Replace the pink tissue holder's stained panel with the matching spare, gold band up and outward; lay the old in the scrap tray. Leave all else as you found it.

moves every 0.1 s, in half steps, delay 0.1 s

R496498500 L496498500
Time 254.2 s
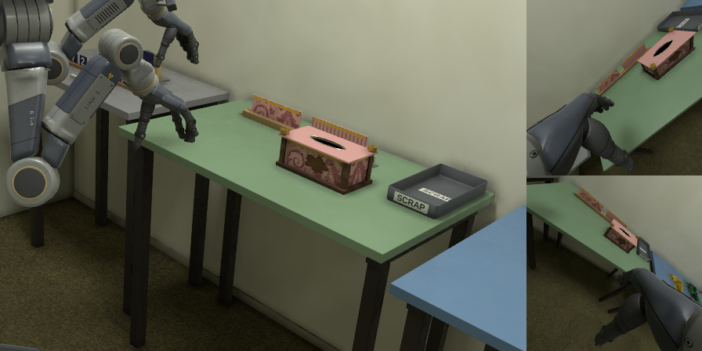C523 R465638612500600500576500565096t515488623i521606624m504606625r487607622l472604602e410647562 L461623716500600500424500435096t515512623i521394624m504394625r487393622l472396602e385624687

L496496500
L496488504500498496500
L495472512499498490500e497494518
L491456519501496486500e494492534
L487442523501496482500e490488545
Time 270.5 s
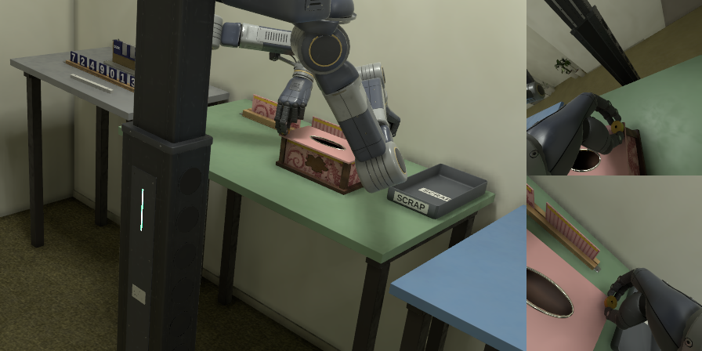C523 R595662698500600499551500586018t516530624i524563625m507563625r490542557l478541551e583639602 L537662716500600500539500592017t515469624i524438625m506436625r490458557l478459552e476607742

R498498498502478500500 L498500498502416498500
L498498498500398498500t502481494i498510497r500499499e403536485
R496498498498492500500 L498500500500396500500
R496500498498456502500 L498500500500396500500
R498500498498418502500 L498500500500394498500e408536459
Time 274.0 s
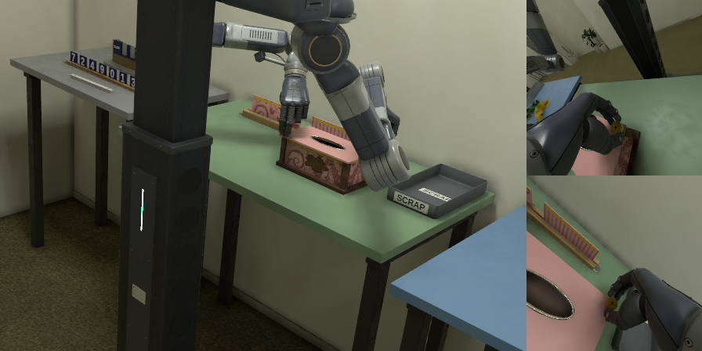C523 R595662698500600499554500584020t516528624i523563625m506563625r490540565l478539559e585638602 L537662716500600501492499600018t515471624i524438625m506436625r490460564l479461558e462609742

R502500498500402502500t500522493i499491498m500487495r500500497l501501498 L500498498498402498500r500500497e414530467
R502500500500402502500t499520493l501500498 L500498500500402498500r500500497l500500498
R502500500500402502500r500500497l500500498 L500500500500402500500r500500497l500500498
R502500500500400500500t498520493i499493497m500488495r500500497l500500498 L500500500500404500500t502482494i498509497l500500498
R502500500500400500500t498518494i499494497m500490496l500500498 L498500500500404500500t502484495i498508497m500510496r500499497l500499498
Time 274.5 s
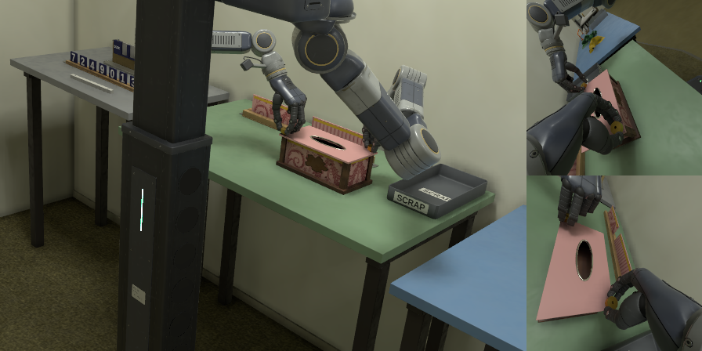C523 R595662697500600499467501594017t517530624i524562625m506563625r490540561l479540555e597626600 L537662716500600501416499554017t515470624i524439625m506436625r490460560l479460554e440617732

R500500500500402502500t497517495i499495498r500501497l500501498 L498500500500404500500t502485496m500509497l500499498
R500500500500402502500m499489496l500501498 L498500500500402500500t502486496i499508498
R500500500500400500500t497519494i498493498m499488495e515444595 L498500500500402500500r499499499l500499499
R500498500500400500500r500501499l500501499 L498500502500402500500
R498498500500408502500 L496500500500408502500t501487496i499507497r500499499
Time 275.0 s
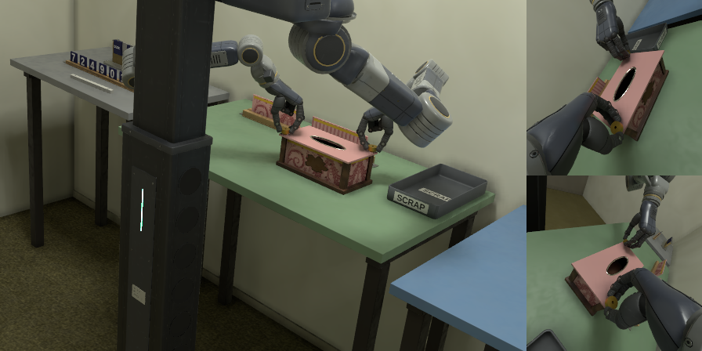C523 R595662697501600500402501522018t517530624i523563625m506563625r490541557l479541552e604611624 L537661716501600500409501459018t515470624i524439626m506436625r490459557l478459551e440637712

R498498500500442502500t497518494i499493498r499501499 L496500500502440502500t501488497i499506498m500508497r500498499
L496500500502478502500t501490497m500507497
hold
hold
R498498500500498500500t498511497i500496499m500492497r500501500 Lt500492498i499504499m500505498
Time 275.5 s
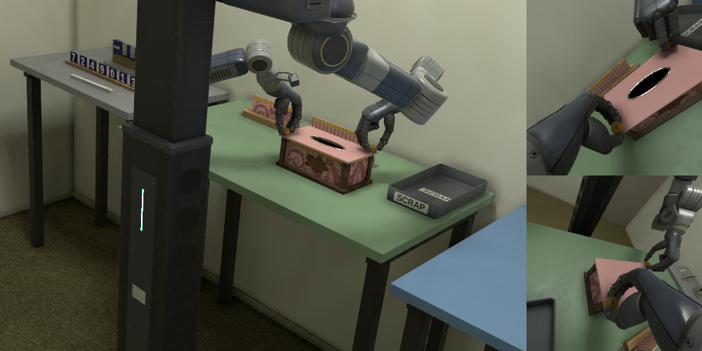C523 R595662697500600500401500488018t516530624i523562625m506563625r490542556l478542551e603608631 L537661716501600501429501430018t515470624i525438625m506436625r490457556l478458551e446642707

R498498500500504500500t499504499i500499500m500497499 L496500500500506502500t500497500i500501500m500502500
R498500500500538498500t500499500i500501500m500501500r500499500 L496500500500540502500t500501500i500499500m500499500
R498500500500578498500t500498500i499502500m500502500r500499500e510536427 L496500500500578500500t500502500i500498500m500498500
R498500500500596500500t500497500i499503500m500503500 L496500498500596500500t499503500i500497500m500497500
R498500498500598500500t500496500i500504500m500503500e495546408 L498500498500600500500t499504500i500496500m500496500
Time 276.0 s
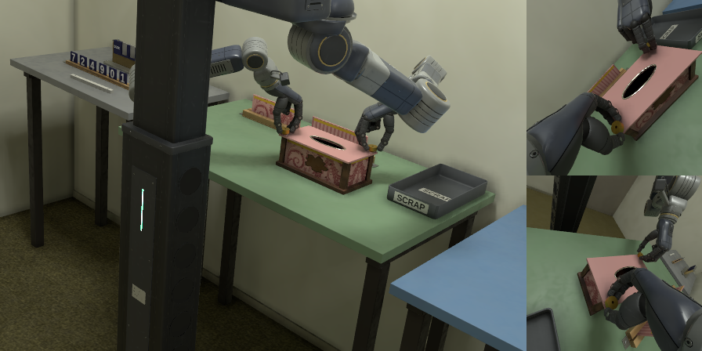C523 R595662698501600500401501516022t516528624i524565625m506566626r490541556l478542551e604612624 L537661716500600501412500452022t516472624i525436626m506435626r490457556l478458551e440637713

R498498498500596500500t500496500i500505500m500504500r500499504l500499501 L498500498500600500500i499493499m500495500r500502504l500501501e482414579
R498498498502596500500i500503500l501498505 L500498500498598500500i499495500m500497500r500501503l501502505
R498498498502598500500r500499507l500499504 L500496502498598498500t500501500r500502506l500501504
R498498498502598502500l500499502 L500496502498598498500r500501504l500501503
R498498498500596502500i500501500r500500504l500500502 L500496500500598498500i500501500r500500504l500500502
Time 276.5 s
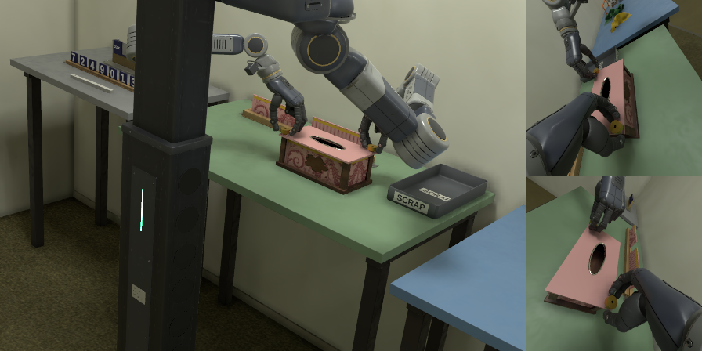C523 R595662698501600499453501588031t515524624i523570625m506570626r490540561l478540555e599624601 L537662716499600501409499541032t515476624i524429626m506429626r490458560l478460555e437616732

R498500498500596500500t500504500i500497500m500495499r500500503l501499504 L502498498500598498500t500496500i500506499m500505499r500501504l501501504
R498500500500598498500t500505500e460538506 L500498500500598500500i500507499
R498500498500598500500i500496500m500495500 L500498500500598500500t500496500i500506500m500505500
R500498498500598500500t499504500i500497500m500496500 L500498500500596500500t500496500i500504500m500504500
R500500498500592498500i500497500e477518555 L500500498500590500500t500499500e593470513
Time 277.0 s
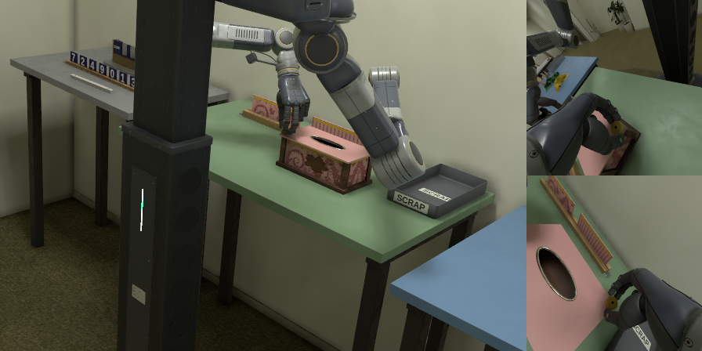C523 R595662698499600500548500588023t515528624i523566625m506565625r490540566l479539559e586637601 L537661716500600501486499599022t515472624i524436625m506435625r490460566l479461559e464608742

R500500498498558498500t500501500i500501501m500499500 L500500498500558500500t500495499m500501499
R500500498498516498500t502506498i500499500m500497499r500500499l500500499 L498500498500516500500t500489497i499504499m500503499r500500497l500499498
R500500498498464500500t502512496i500496498m500494497r500500497l500500498 L498500498500462500500t500485496i498506498m500505498l501500497
R498500498498422500500t501511497i500496498m500496498l501500497 L498500498502422500500t500491498i499504499m500503499r500500497l501500497e423524492
R498500498500404500500t500511497m500496498r500500497 L498498498502404500500r500500497l501499498
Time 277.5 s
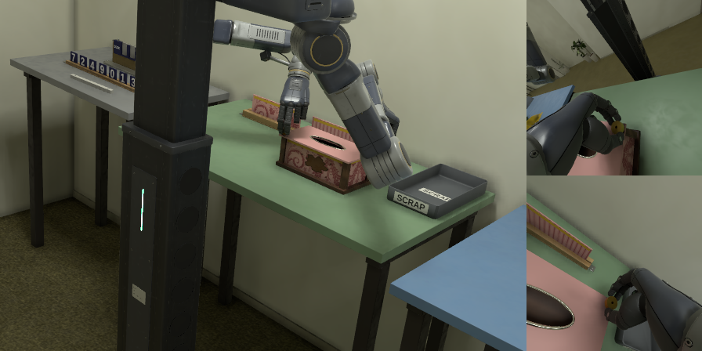C523 R595662698500600500567500574019t515529624i523564625m506563625r490540565l479539558e585637604 L537662716500600500509500600018t515471624i524437625m506437625r490460564l479461557e468606743

R498500498500402500500t500512497i499496499m500494498r500500497l501501497 L498498498500402498500r500500497l501500498e407526477
R500498498500402500500t500513496i499495499r500500497 L498500498500402498500r500500497l500500498
R500498498500402502500r500500497l500500498 L498500498500402498500t502489497i499506498m500505498r500500497l500500498
R498500498500404502500t500513496m500493497r500500497l500500498 L498498498500402500500
R498500498500402502500i499494498l500501498 L498500498498404500500t503489497m500506498r500499498l500499498
